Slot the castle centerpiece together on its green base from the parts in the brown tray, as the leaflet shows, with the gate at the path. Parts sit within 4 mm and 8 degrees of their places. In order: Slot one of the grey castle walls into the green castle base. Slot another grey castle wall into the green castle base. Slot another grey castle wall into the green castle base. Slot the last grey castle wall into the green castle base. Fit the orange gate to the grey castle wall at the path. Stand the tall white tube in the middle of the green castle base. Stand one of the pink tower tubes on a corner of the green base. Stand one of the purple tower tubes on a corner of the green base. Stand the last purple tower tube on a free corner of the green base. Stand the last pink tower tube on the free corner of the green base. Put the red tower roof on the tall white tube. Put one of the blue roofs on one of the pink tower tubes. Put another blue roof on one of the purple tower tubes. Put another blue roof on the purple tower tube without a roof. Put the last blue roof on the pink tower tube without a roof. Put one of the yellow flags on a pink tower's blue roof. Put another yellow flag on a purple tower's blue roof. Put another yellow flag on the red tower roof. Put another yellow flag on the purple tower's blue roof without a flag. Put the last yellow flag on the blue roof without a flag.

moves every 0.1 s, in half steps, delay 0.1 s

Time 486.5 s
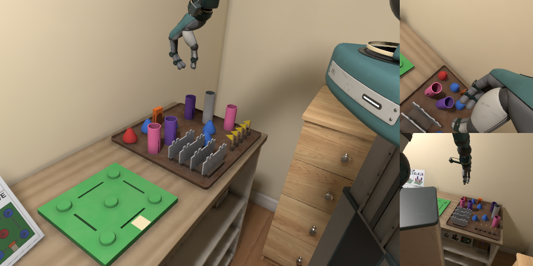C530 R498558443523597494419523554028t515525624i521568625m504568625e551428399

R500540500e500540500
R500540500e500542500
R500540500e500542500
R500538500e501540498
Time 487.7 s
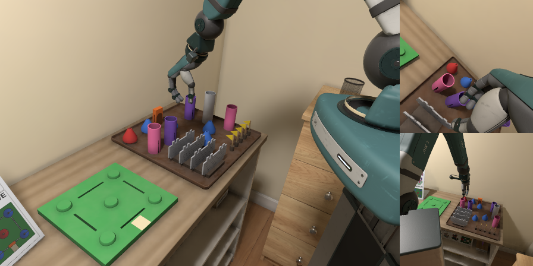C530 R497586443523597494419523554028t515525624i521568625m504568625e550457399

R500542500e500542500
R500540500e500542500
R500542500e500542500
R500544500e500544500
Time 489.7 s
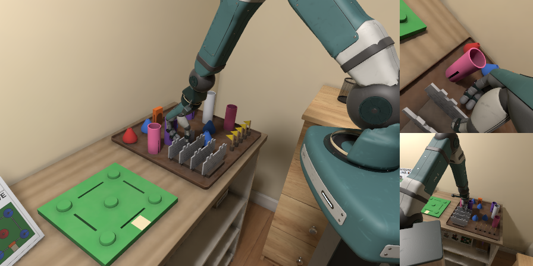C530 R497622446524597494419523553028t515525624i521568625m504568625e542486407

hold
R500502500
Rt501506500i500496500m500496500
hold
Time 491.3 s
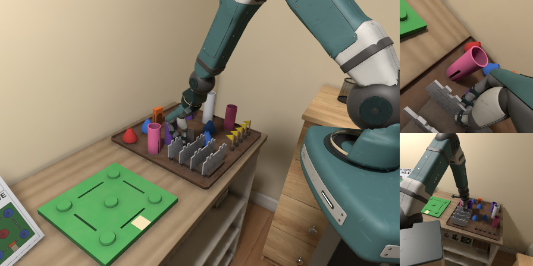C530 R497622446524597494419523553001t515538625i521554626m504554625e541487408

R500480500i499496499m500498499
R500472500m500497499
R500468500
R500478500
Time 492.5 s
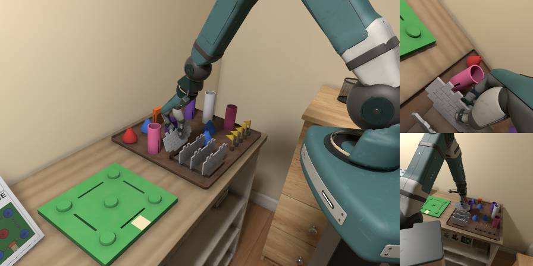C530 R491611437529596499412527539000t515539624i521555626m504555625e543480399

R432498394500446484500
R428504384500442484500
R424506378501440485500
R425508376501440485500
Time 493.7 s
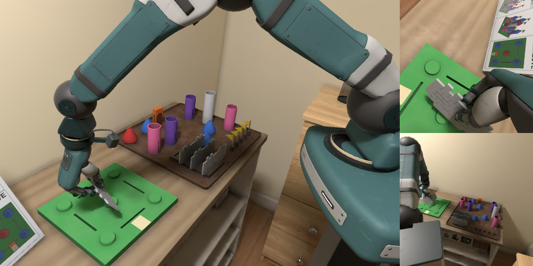C530 R448616368532583546444556439000t515539625i521554626m504555625e514502364

R456526422502466492500
R466528441501474494500
R481520467501486498500
R492508489500494500500
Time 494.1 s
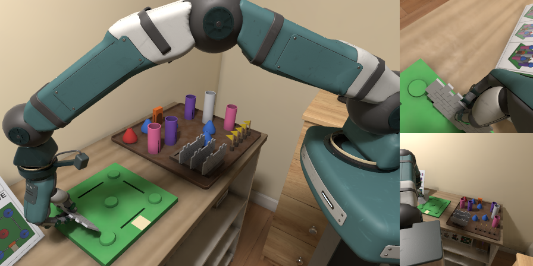C530 R440620356527581553460559430000t515539625i521554626m504555625e510512357

hold
hold
R507498504499502506500
R514496508499506511500t500505498i500496499m500498499
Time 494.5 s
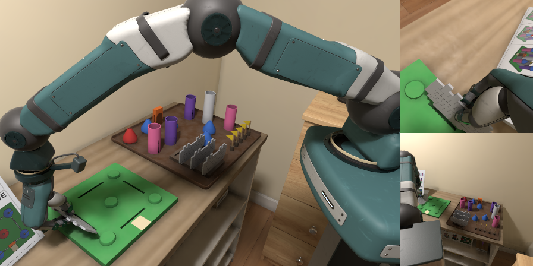C530 R440621355526581553460559429000t515539625i521554626m504555625e509514357

R514500508
R505506503i500497499
R498510499t500504499
R498508499
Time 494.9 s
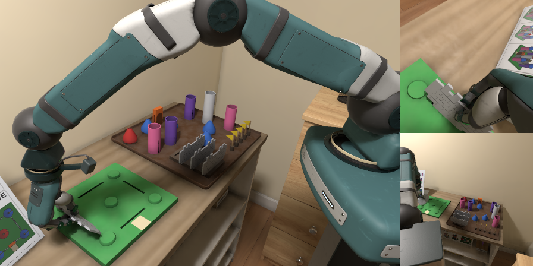C530 R442622356523582552456556430001t515539625i521554626m504555625e511510357

R499508497
R497510496
R499508497m500499499
R502506501
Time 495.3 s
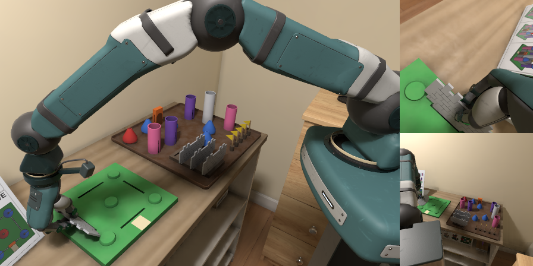C530 R441623356523582552456556430001t515539625i521554626m504555625e510512357

R503502506
R504502509
R506500510
R508500511
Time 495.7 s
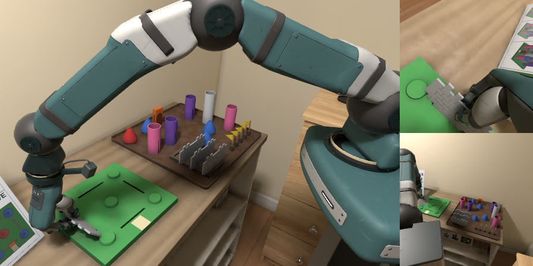C530 R442624357523582552456556430001t515539625i521554626m504555625e510511357

R510500515
R511502517
R512506520
R513508518
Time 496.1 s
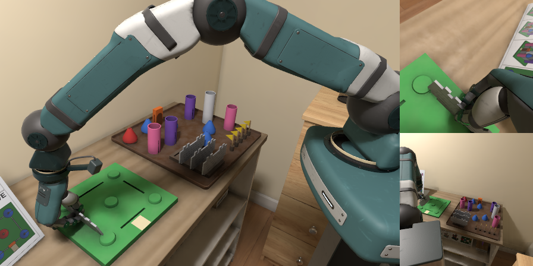C530 R444624360523582552456556430001t515538625i521554626m504554625e511510359

R507506513
R505506507m500499501
hold
hold
R503506506
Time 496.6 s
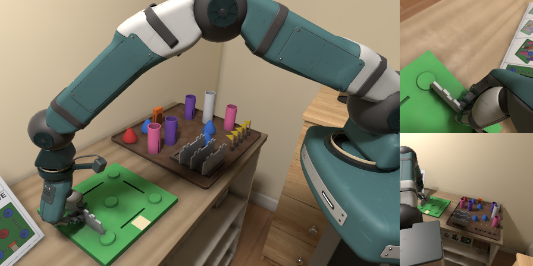C530 R445624361523582552456556430003t515537625i521555626m504555626e511509360

hold
R503508506
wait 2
R503506506t501505498i500498499
R503504506t500502500i500499500m500499500
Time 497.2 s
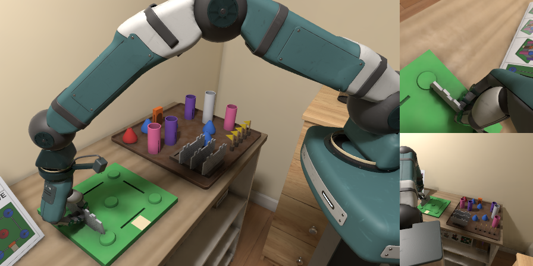C530 R445624361523582552456556430003t515536625i521555626m504555626e511509360

Rt500499500i500501500m500501500
Rt500497500i500503500m500504500
Rt500496500i500505500m500506500
Rt500500499i500501500m500502500
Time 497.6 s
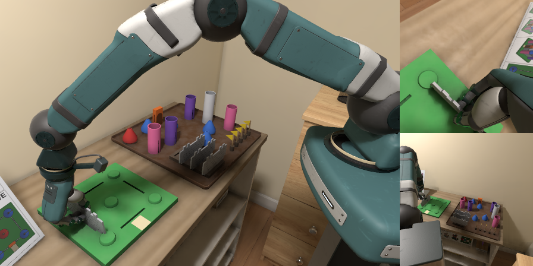C530 R445624362523582552456557430009t515533626i522557626m504558626e511509360

Rt500495499i500507500m500506500
Rt500492499i499512499m500509499
Rt500493499
Ri500505500
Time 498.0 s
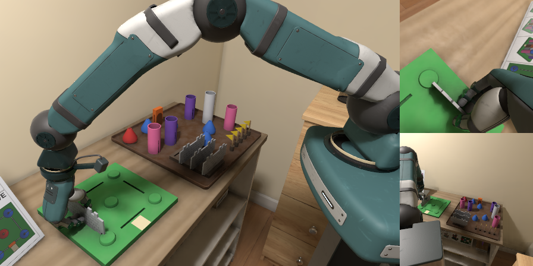C530 R445625362523582552456557430020t515529625i521564626m504564625e511509360

Ri500499500
hold
Ri500499500
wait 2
R500482500
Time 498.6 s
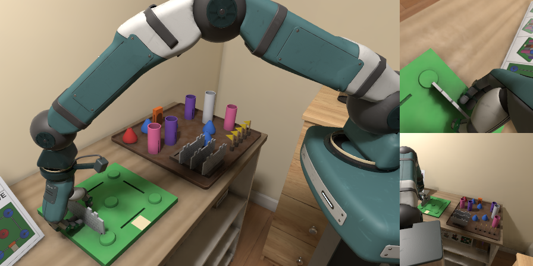C530 R445625362523582552456557430028t515525624i521569625m504569625e511509360

R502460501
R503436504500502500500
R508422511500506500500
R523424533498516499500
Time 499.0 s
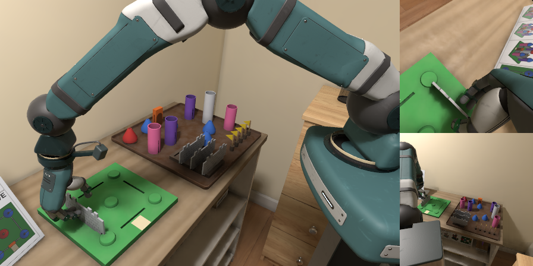C530 R446613363524582552455556431029t515525624i521569625m504569625e515501361

R543434559498530499500
R563458586498544499500
R574480603496554498500
R579496612497558496500
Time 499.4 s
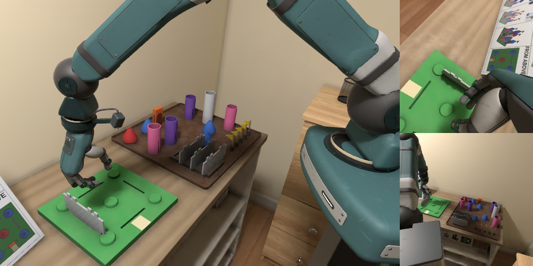C530 R459603379538583541437556446029t515525624i521569625m504569625e523488369

R579500612496560498500
R582500614496564498500
R582502614496564498500
R581506616498566499500
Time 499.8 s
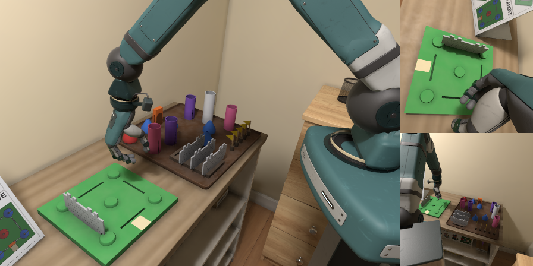C530 R474603398551583522421556474029t515525624i521569625m504569625e529483379

R582510614498566499500
R582512614498566499500
R583512612498566499500
R576514604497562501500
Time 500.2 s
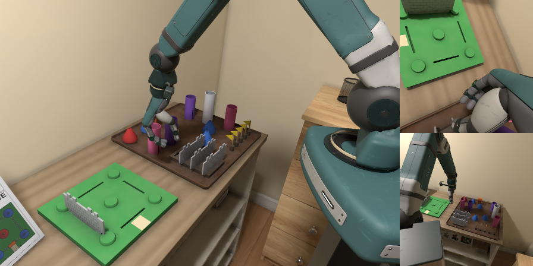C530 R492605420556583494418556512029t515525624i521569625m504569625e537481392

R570518594499556502500
R559526577500546500500
R545530560498534499500
R524520536500520500500
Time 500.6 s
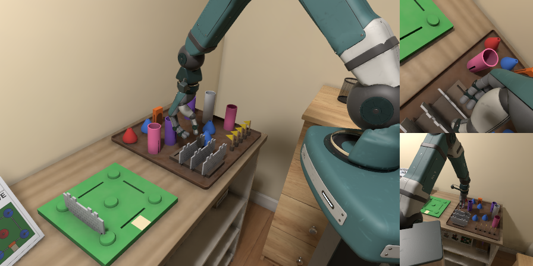C530 R506611439549583472430556543029t515525624i521569625m504569625e544483406

hold
hold
hold
R500524500
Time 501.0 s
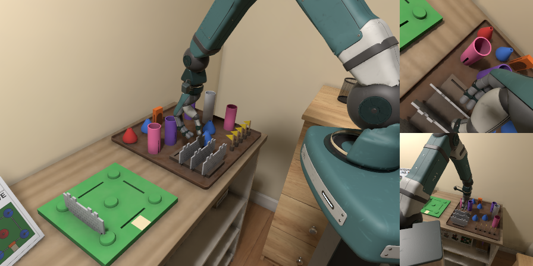C530 R507611440547583470431556546029t515525624i521569625m504569625e545483407

R500544500
R498552499
R498546499
R496530503
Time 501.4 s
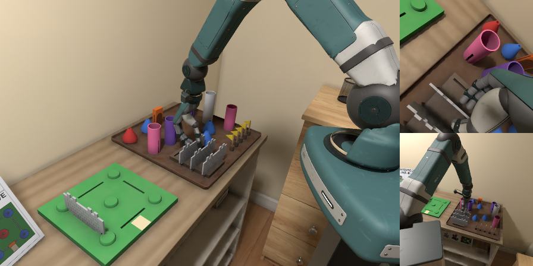C530 R507621440547583470431556546029t515525624i521569625m504569625e541489410

R494514503
hold
R497502501
Rt500504500i500495500m501496500
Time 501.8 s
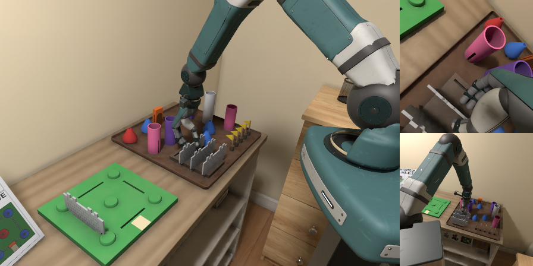C530 R506623440547583470431556546029t515525624i521569625m504569625e540491411

hold
Ri500495500m500496500
Rt500503500i500495500m500496500
Rt500503500i500495500m500496500
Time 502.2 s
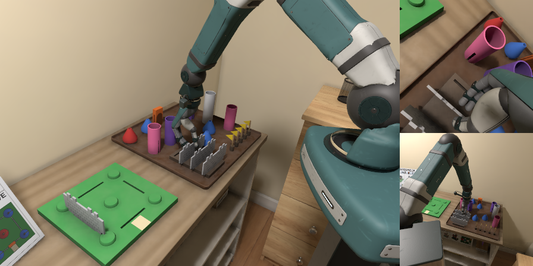C530 R506623441547583470431556546020t515529624i521563625m504564625e540491411

Ri500495500m500496500
Rt500503500i500495500m500496500
Rt500503500i500495500m500496500
Rt500503500i500495500m500496500
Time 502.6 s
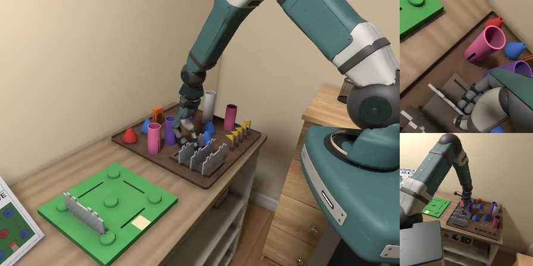C530 R506623441547583470431556546010t515532624i521556626m504559625e540491411

Rt500503500i500494500m500496500
R500498500t500501500i500499499m500496500
R496494503t500499500i500500499m500495500
R493490505m500495500
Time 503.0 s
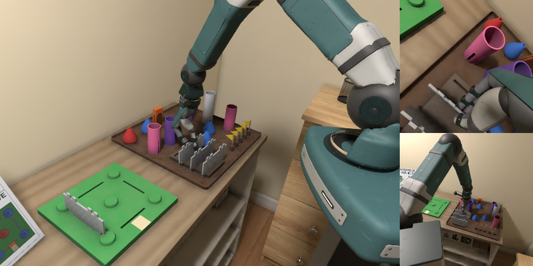C530 R506623441547583470431556546006t515533624i521554626m504554625e540491411

R490486506t501505499i500494499m500500499
R490482506500498500500t501508498i500493499
R490472506
R492466507t500505499
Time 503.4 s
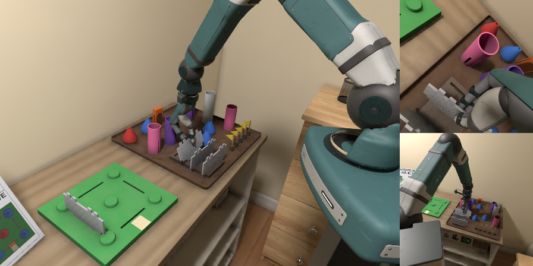C530 R504619442547583471430556545002t515536624i522551625m504554625e540490410

R495474504m500498499
R497490501
hold
hold
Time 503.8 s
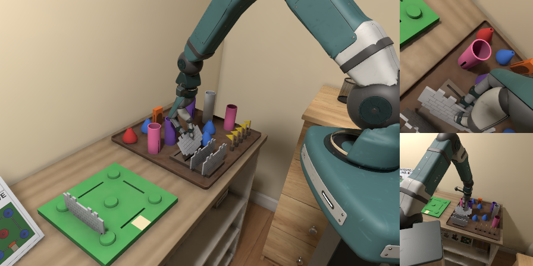C530 R503615443547583471430556545001t515536624i522551625m504554624e542488409

R486496472498502499500
R469492443498504499500
R455490419496506498500
R451492406496508498500
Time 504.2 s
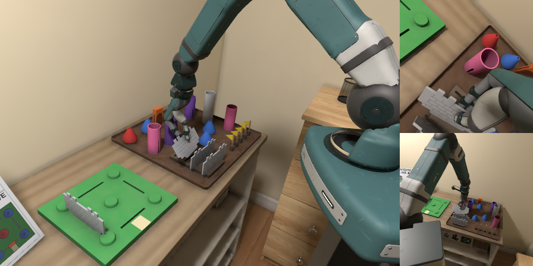C530 R498614435547583469431556546001t515536624i522551625m504554624e540487406

R445494396496508498500
R438496390496508498500
R436502386497508496500
R439508386497508496500
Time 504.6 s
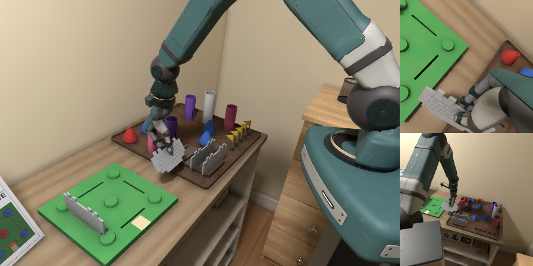C530 R486613413547581465435559548001t515536624i522551625m504554624e534486395

R439510388499510497500
R440510391499510497500
R445512398499508497500
R450516410501508498500i499495498m500498500
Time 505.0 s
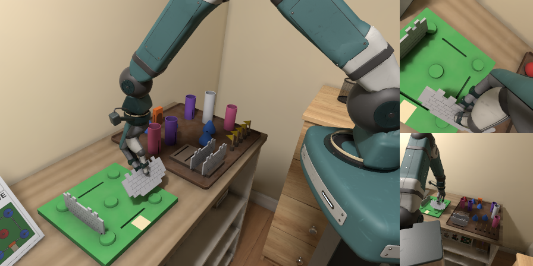C530 R473615389547579461440561551001t515536624i522551625m504554624e526489384

R461524429500506500500
R471528448500506500500
R484520471
hold
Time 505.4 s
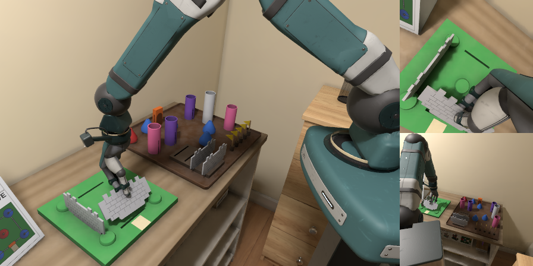C530 R466620376546579459443562554001t515535624i521550625m504553625e520494375

hold
hold
hold
R502506501499498497500
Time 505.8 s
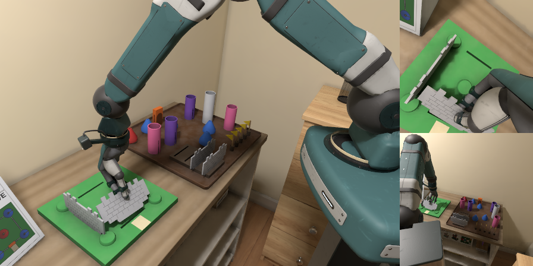C530 R465620375545579459443561554001t515535624i521550625m504553625e519495375

R504510502t501503499i500497499
R501510503
R499508502500498500500
R497510501i499497499m500499499
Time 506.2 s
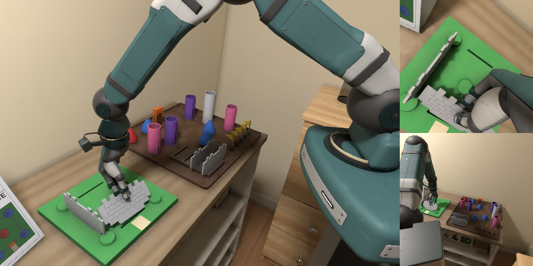C530 R466622376547578459443562553001t515535624i522550625m504553625e518497375

R496510503t500502499
R496508503t500502500
R500504500
R502502496i500498499
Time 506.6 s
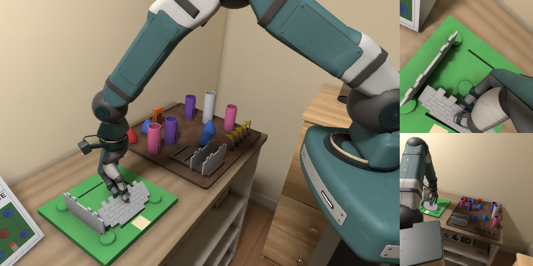C530 R465624376547578459442562553002t515534624i521550625m504553624e517498375

R503502495t500503499
R501502494
R501502494
R503502495
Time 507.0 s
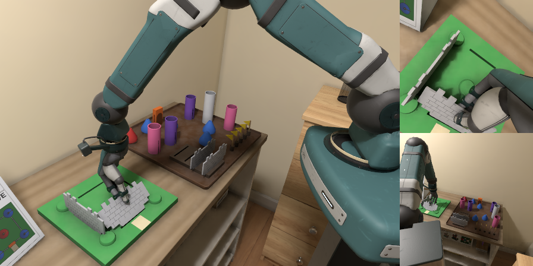C530 R465624375547578459442562553002t515535624i521550625m504553624e517498375

R506502497
R509498496
R513496493
R516496491
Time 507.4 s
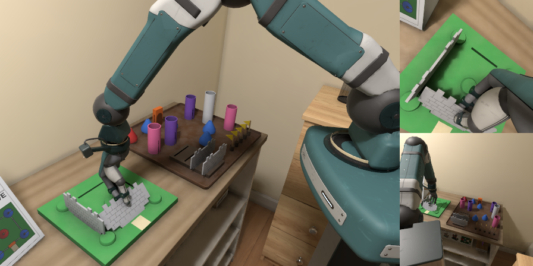C530 R467624374547578459442562553002t515535624i521550625m504553624e518498374

R517498489
R517504489m500500501
R517508489
R511506492
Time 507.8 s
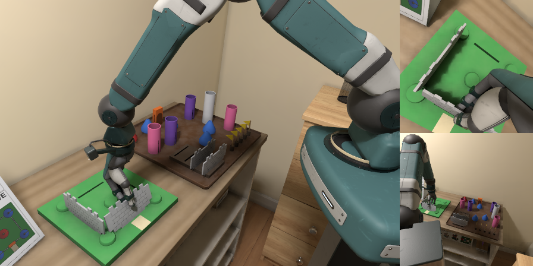C530 R470624371547579459442562553004t514533624i521550625m504554625e519495373

Ri500499500m500499499
R504502497
hold
R504502497t501503499
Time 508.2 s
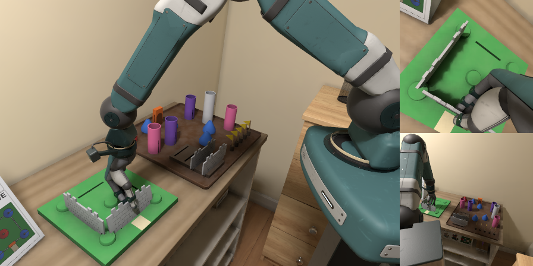C530 R471624371547579460442562553005t514533624i521550626m504555625e519495373

R510500494t500501500i500499500m500499500
R515498490t500499500i500501500m500501500
R514500491t500498500i500504500m500503500
Rt500497500i500505500m500504500
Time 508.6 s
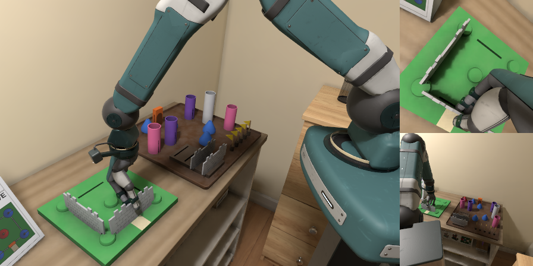C530 R473624370547579460442562553009t514529625i521551626m504556625e520494372

Ri500506500
Rt501498499i500508499m500505500
Rt501493499i500519497m500509500
Ri500518498m500509500
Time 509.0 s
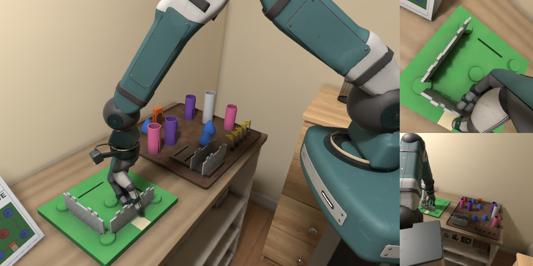C530 R473624370547578460442562553021t514526624i521560625m504563625e520494372

Rt501499500i500510500m500505500
R500500500500498500500i500501501
Rt500503500i500497501
Rt500502500
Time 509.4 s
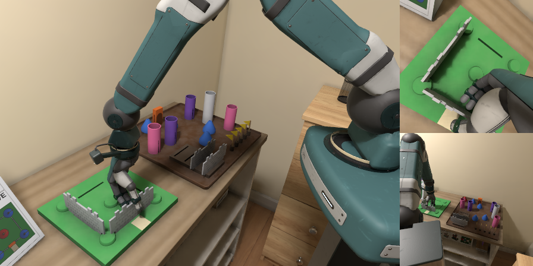C530 R473624370547578460442562553030t515524624i521570625m504568625e520494372

hold
hold
R500478500
R499456502
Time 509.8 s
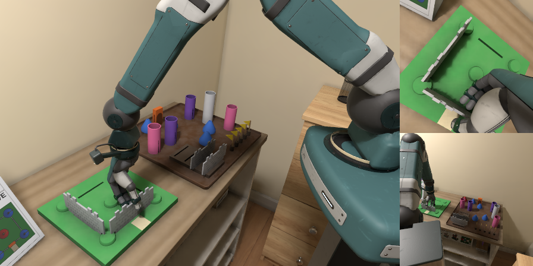C530 R473623370547578460442562553028t515525624i521568625m504568625e520493372

R503430506
R510416515501498503500
R529422543501496507500
R552440573502492513500
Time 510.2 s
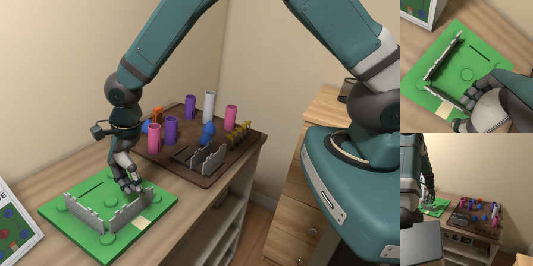C530 R476607374546580461439560552028t515525624i521568625m504568625e530482373

R570468598506490519500
R579488612509488521500
R583500617512488520500
R582504618516490517500
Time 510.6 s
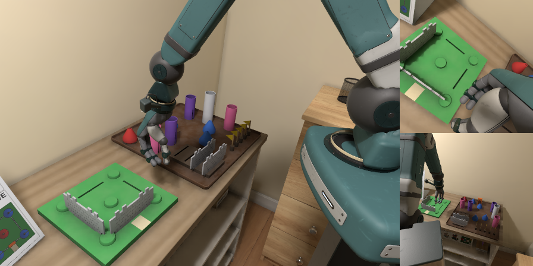C530 R489603393537587468429549550028t515525624i521568625m504568625e540474379

R583510621518492517500
R583514621521492516500
R580516613523494512500
R573518602522494510500
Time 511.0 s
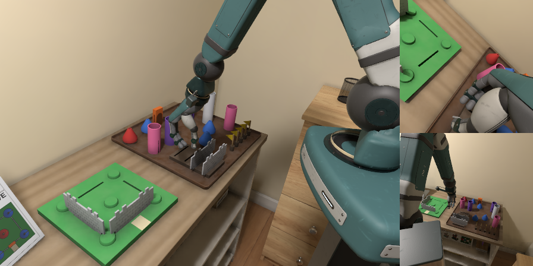C530 R505606417528594482421533552028t515525624i521568625m504568625e550470389

R559522586520496506500
R546522567516496504500
R528514540
R514506516
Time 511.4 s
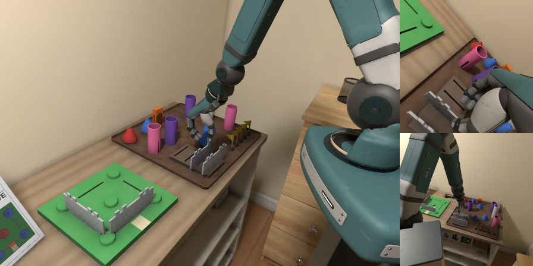C530 R516610433525597495419523553028t515525624i521568625m504568625e555472398

hold
R501500503500500500500
R501500503
hold
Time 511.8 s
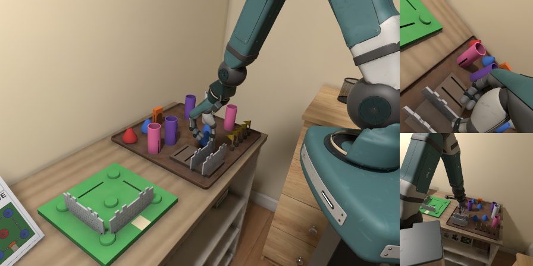C530 R516610433525597495419523553028t515525624i521568625m504568625e555472398

R500512500
R500534500
R499550502
R499552502
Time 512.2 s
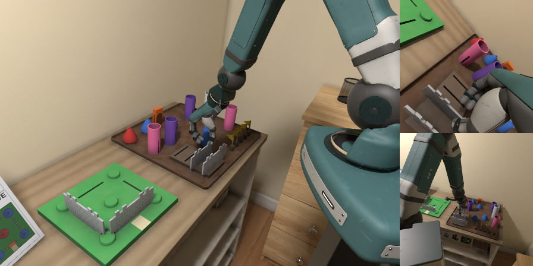C530 R516615433525597495419524553028t515525624i521568625m504568625e553474400

R500540500
R500522500
R500508500
hold
